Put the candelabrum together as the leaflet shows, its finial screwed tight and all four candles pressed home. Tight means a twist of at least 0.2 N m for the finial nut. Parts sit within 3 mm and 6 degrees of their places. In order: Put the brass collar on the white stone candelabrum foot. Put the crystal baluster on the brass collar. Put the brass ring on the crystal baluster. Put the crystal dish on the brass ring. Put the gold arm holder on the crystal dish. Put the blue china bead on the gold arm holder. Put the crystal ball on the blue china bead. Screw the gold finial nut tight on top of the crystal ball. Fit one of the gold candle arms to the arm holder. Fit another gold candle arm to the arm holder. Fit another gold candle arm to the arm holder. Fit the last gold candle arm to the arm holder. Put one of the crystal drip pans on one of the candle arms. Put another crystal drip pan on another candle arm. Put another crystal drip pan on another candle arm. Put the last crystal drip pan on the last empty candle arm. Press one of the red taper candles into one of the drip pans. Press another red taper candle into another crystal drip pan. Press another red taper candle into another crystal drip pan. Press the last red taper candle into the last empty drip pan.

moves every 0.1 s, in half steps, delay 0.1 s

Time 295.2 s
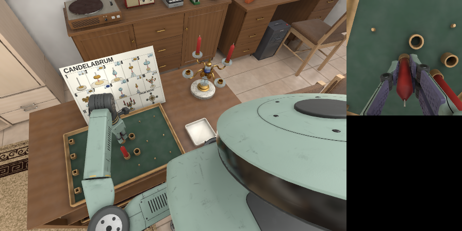C557 R443677336500600500578500438017e462629249

R500500500500500500494
R500496500
R500480500
R500460500
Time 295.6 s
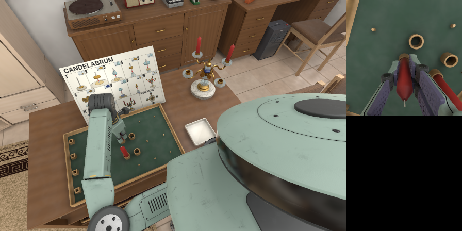C557 R443675336500600500578500438017e462628249

R500446500
R500446500
R502466500
R502488500
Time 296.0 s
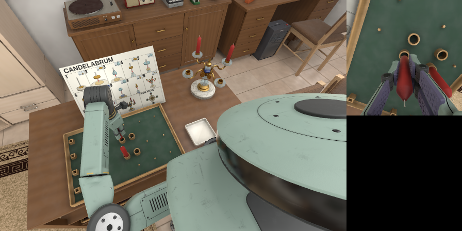C557 R443666336500600500578500438017e463623250

hold
R498500500
R502498502
R517490516
R536480533
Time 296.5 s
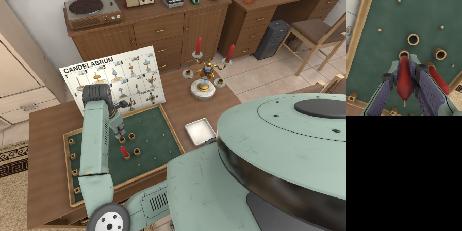C557 R444665337500600500578500438017e463623251

R558468552
R572460565
R579458571
R578458573502500498500
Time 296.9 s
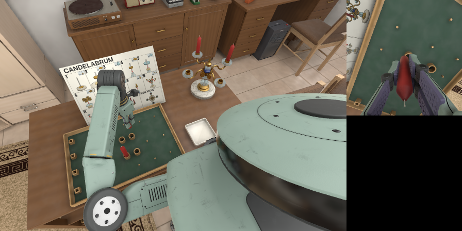C557 R457657349500600500578500438017e461615261

R577458570
R577456570e486484581
R579456571e487486587
R578458573501500496500e489492594
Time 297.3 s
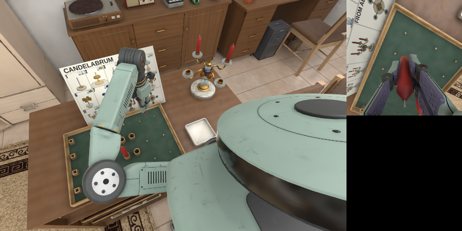C557 R474648364500600500578500438017e458610278

R576458572e495490597
R578458573e505482597
R579458571
R579456571
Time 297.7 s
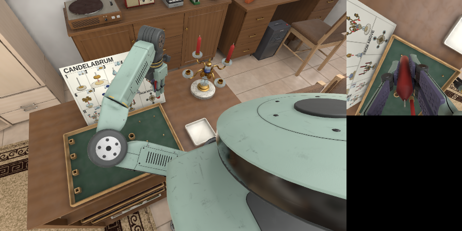C557 R490639379501600500578499438017e460605298

R577456570
R578456573502500498500e529488599
R579462571e534496598
R580466573
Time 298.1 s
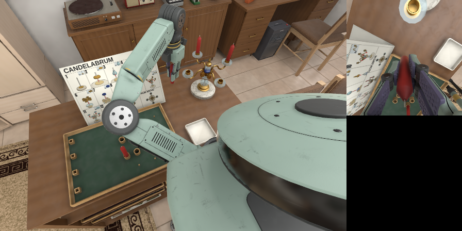C557 R506630394502600501579499438017e466601318

R577472570
R568482562e540504580
R547502545e521522564
R525520526502500498500
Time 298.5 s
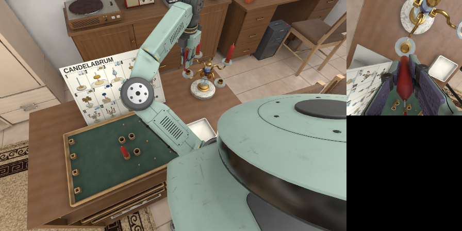C557 R520627407502600501578499438017e475600335

R510518510
hold
hold
hold
R498506500
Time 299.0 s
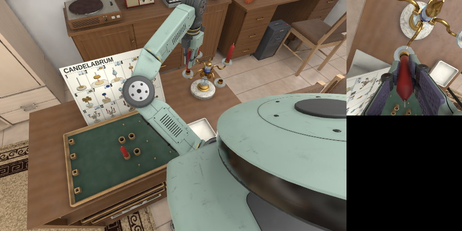C557 R521629408502600502579499438017e475601336

R498510500
R500514500
R500514500
R500518500
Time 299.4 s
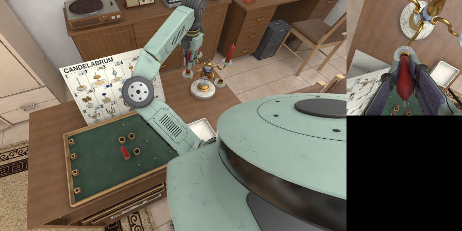C557 R521631408502600502578499438017e474603336

R500524500
R500524500
R500518500
R500514500
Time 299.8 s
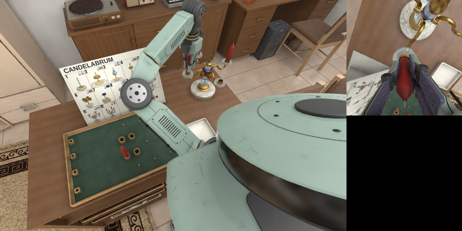C557 R521636408503600502578499438017e473605335

R500512500
R502502500
R502496500498500502500
R502494502497502503500
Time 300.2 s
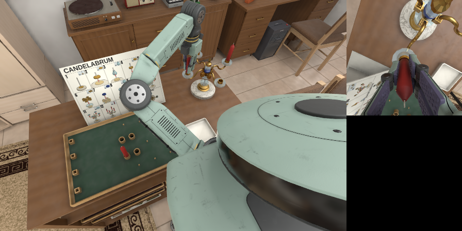C557 R521637408503600502579499438017e473605336

R504494501499502504500
R502494500499500504500
R502492500
hold
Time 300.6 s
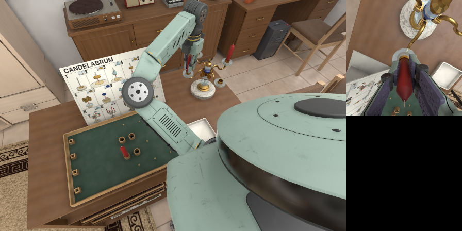C557 R521636408500600500578501438017e475603337

hold
hold
R500502500
R498506500500500498500
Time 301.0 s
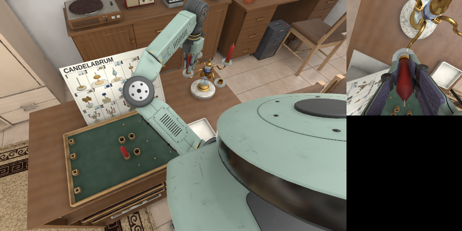C557 R522636408499600500578501438017e475603337

R498506498501500496500
R498504498
R498502500500500498500
R498502500500500498515
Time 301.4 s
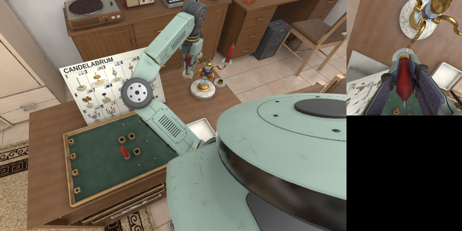C557 R521637408502600501578499438017e473604336

hold
hold
hold
hold
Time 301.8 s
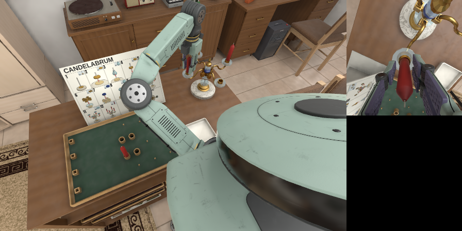C557 R521637408502600501578499438032e473605336

hold
R497480495
R489464485
R470466461
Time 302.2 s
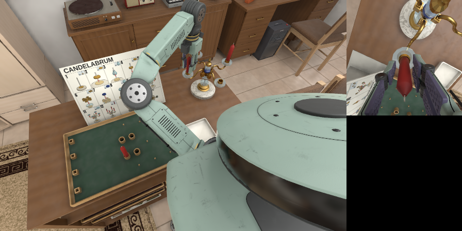C557 R520633407502600501578499438032e473603335

R452480438
R437494423
R433504414
R432514411498500502500
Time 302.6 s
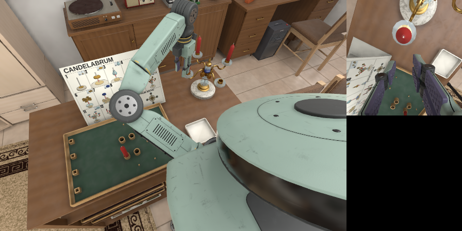C557 R508631392502600502578499438032e464605319

R432516411
R430518411
R430518411e478512387
R432520411e487510382
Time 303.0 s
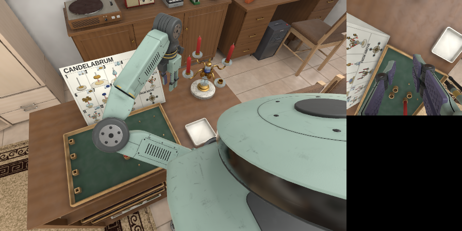C557 R494635374501600502578500438032e457610298

R434518412498500502500e497508383
R432520411e505512386
R431518413e515504385
R430518411e526502383
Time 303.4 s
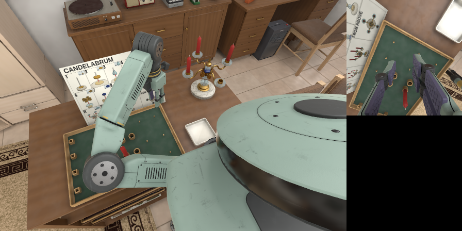C557 R481639355501600501578500438032e458612274

R432518411e538496383
R432520409498500502500e538506394
R432520411e544502403
R432524411e545510409
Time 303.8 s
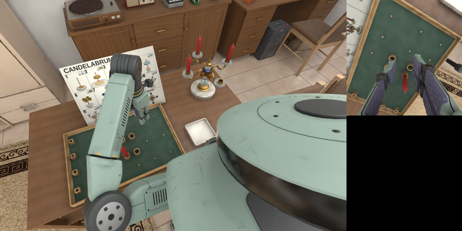C557 R467643337501600501578500438032e466613251

R433526414e551504417
R436532418e544514430
R444536428e539514443
R461540453e525516460
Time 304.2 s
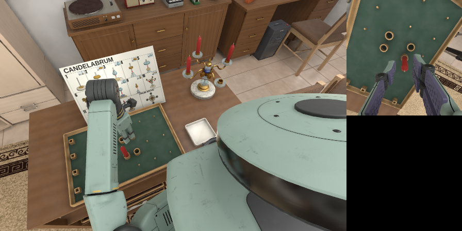C557 R454649320501600501578500438032e476616236

R479538475
R494524490
R498510498
hold
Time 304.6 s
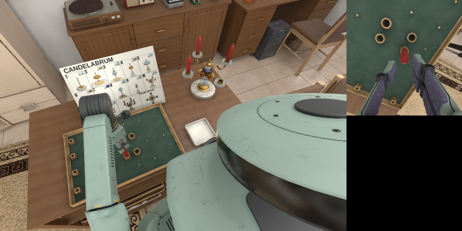C557 R451654316500600500578500438032e477618233

hold
R500518500
R500538498
R500558498e490546492
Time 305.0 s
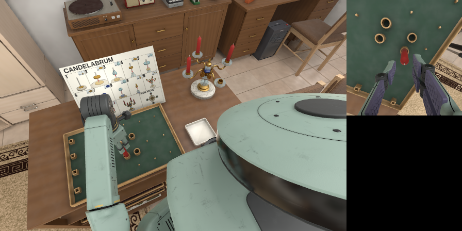C557 R451658316500600500578500438032e477620233

R500564500
R502570502
R500564500e491550494
R500550500e493544494
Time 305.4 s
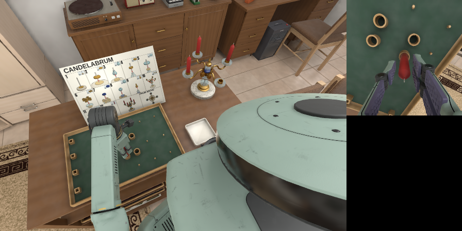C557 R451672316500600500578500438032e475630231

R500534500e497528495
R500520500e498514500
Re498510500
R500502500
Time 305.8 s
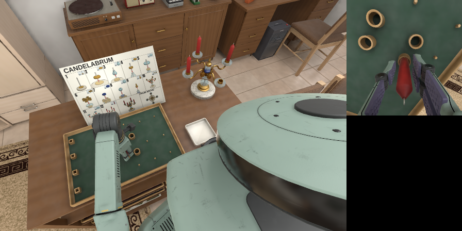C557 R451677316500600500578500438032e474634231

hold
hold
R500500500500500500482
hold
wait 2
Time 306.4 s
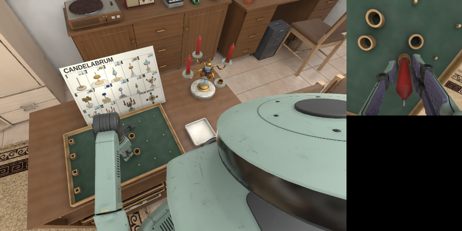C557 R451677316500600500578500438023e474635231

hold
R500500500500500500494
hold
hold
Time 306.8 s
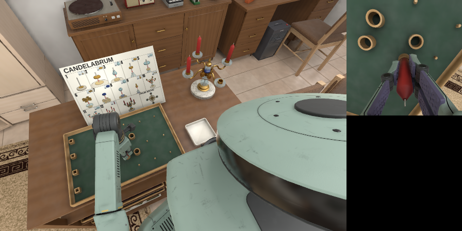C557 R451677316500600500578500438017e474635231

R500490500
R500470500e506470501
R500452500e510452502
R500444500
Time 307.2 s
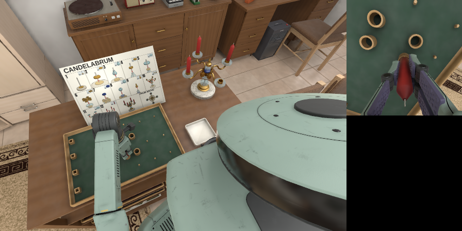C557 R451673316500600500578500438017e475629231

R500454500
hold
R500494500
hold
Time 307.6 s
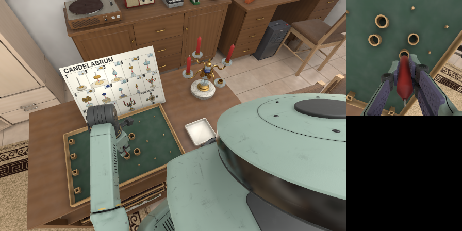C557 R451665316500600500578500438017e476626232

hold
R519492515e505472505
R543484530e501460515
R567474548e494454525
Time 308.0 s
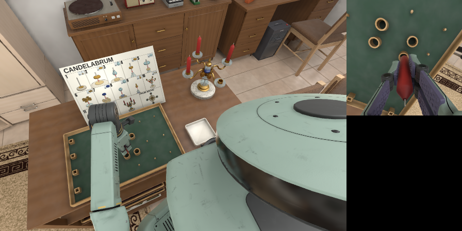C557 R455664319500600500578500438017e476621233

R580468557e486460536
R589464563e483454548
R589464563e473466556
R592464563502500500500e460482569
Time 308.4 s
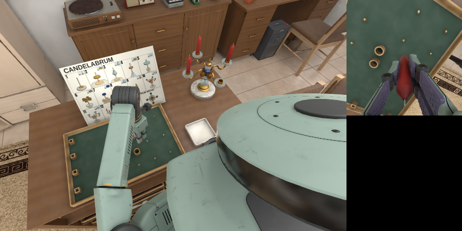C557 R472657331499600500578500438017e472612243

R591464563e456488578
R589464563e458488589
R591464563e461484600
R592464563e460492616
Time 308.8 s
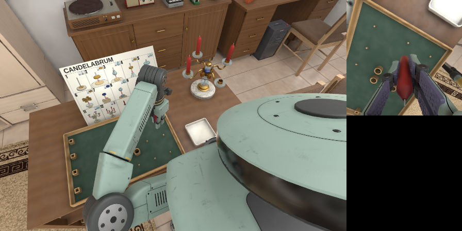C557 R491649344499600501578501438017e464609261

R592464565e462498627
R589464563502500498500e475498632
R589464563e495482626
R591464563e517458610
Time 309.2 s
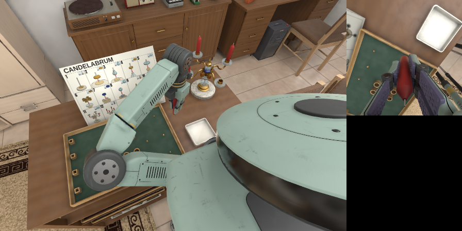C557 R509642357499600501578501438017e459607287

R591464563e527458610
R589464563e529472617
R591466563e531490628
R589466563504500501500e540496626
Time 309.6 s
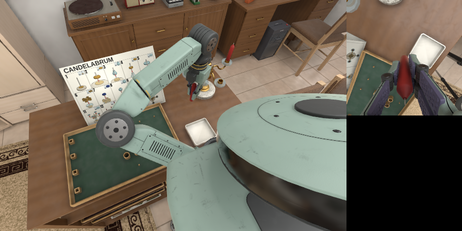C557 R528634371499600501578501438017e465600312

R591466563e552492618
R592466565e563490612
R589472563e568494601
R587480562e569490585
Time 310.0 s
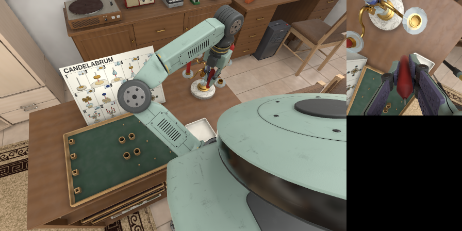C557 R547627384498600502579502438017e478598336

R578490556e564498573
R557506539e542516560
R532522523e518526539
R510520510
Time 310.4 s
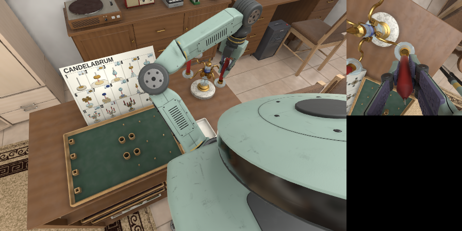C557 R559628393498600502579503438017e487600349

hold
hold
hold
R498506500
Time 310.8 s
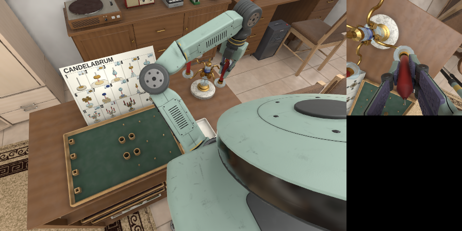C557 R559629393499600503579503438017e487600349

R497510497502502498500
R497512497
R498512500
R500520502
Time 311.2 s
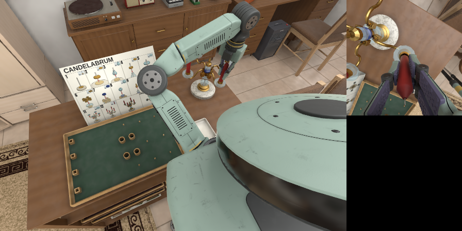C557 R559631393499600504578503437017e486602348

R500526502
R500524500
R500518500
R500514500
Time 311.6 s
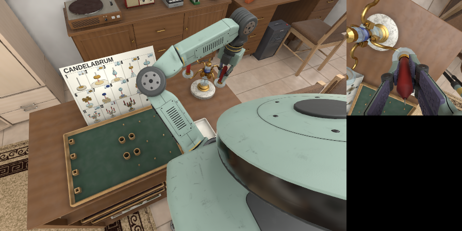C557 R559636393499600504578503437017e485604349

R498510500
R498504502498498500500
R498498502
R499496504496500499500
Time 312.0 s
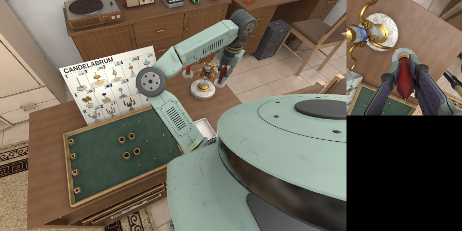C557 R559636393500600503578502438017e484604349

R499496504496500499500
R497494503496500499500
R498494502
hold
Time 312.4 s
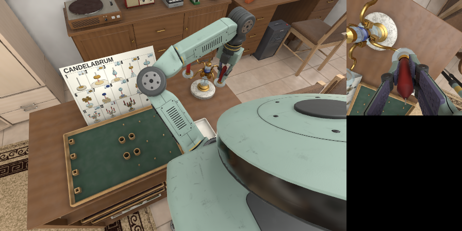C557 R559636393501600500578500438017e485604350

R500496500
hold
hold
R500502500
R500506500502500500500
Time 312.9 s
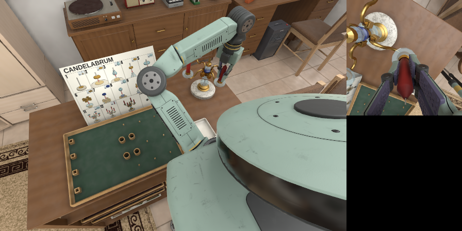C557 R559635393501600500578500438017e485604350

R500506498504500501500
R500504498
R500504500502500500500
R500502500502500500515
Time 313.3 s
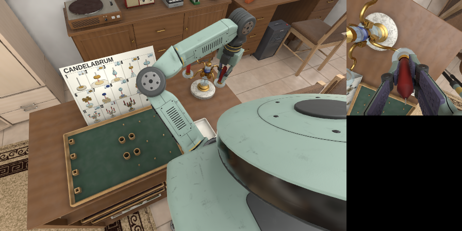C557 R559636393500600502578501438017e484604349

hold
R500502500
hold
hold
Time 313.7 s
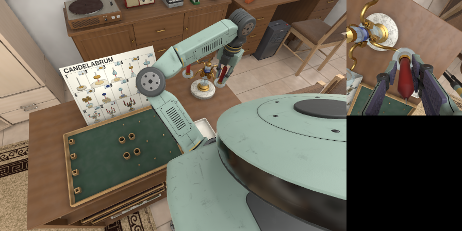C557 R559637393500600503578502438032e484604349

hold
R497476497
R492452490500500500507
R478450471
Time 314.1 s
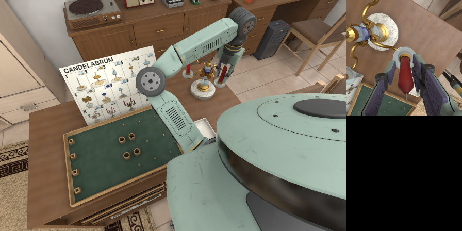C557 R558632392500600503578502438032e485602348

R459464454498500502515
R431484450
R409496455498500500512
R394502468
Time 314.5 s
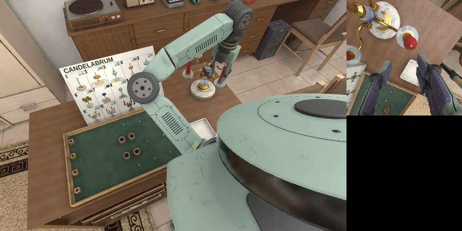C557 R545627383500600503578502438051e475603338

R388504479498500500517e439532435
R382506486e446516420
R385506491496500501514e458500413
R382504494e469490407
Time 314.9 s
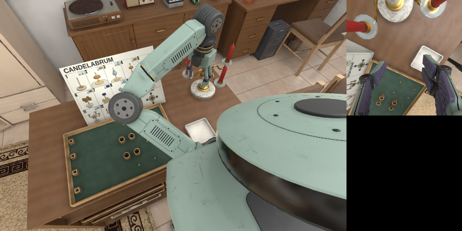C557 R522628379500600502578501438071e464608322

R386504497498500502512e475502427
R386504497e480502432
R396504498500500502506e487498440
R416502498500500502500e491500457
